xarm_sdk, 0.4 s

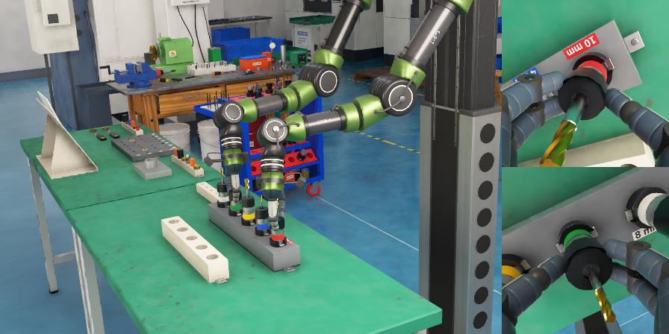R 628 -142 124, -6 -19 -98, -31 -93 20, 31, tips 0 -24 145, 12 23 146, -12 24 147. L 633 128 125, -12 -16 -98, 58 79 -20, 30, tips 0 23 144, 12 -25 147, -12 -23 146. Base. Camera 1397 1587 781, -41 -86 -29, -89 45 -6
right.set_servo_cartesian([627.9, -142.3, 124.0, 168.7, 0.0, -18.4])
right.set_gripper_position(206)
right.move_thumb(0.0, -24.2, 144.6)
right.move_index(11.5, 22.7, 146.2)
right.move_middle(-11.5, 24.4, 146.6)
left.set_servo_cartesian([633.1, 127.8, 124.6, -168.6, -0.5, 143.9])
left.set_gripper_position(204)
left.move_thumb(0.0, 23.4, 144.1)
left.move_index(11.5, -24.7, 146.6)
left.move_middle(-11.5, -23.1, 146.3)
base.move(0.0, 0.0, 0.0)

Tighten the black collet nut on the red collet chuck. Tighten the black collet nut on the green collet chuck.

right.set_servo_cartesian([625.7, -143.0, 136.5, 168.4, 0.0, -19.3])
right.set_gripper_position(253)
right.move_thumb(0.0, -28.6, 145.0)
right.move_index(11.5, 26.9, 146.6)
right.move_middle(-11.5, 28.1, 146.8)
left.set_servo_cartesian([631.8, 128.4, 136.1, -168.2, -0.2, 142.9])
left.set_gripper_position(249)
left.move_thumb(0.0, 27.6, 144.4)
left.move_index(11.5, -28.6, 147.0)
left.move_middle(-11.5, -27.2, 146.7)
base.move(-0.2, 0.0, 0.0)
